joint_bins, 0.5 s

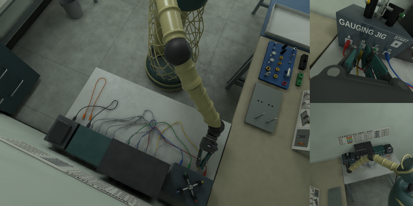R joints 89 13 34 58 41 62 132, 1056 -314 66, 68 -63 -38, -68 -74 0, 13. Torso joints 826. Base. Camera 983 -580 1175, -30 13 -95, 34 94 2

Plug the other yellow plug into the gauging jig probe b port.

125 128 128 118 129 121 123 18 128 128 128 128
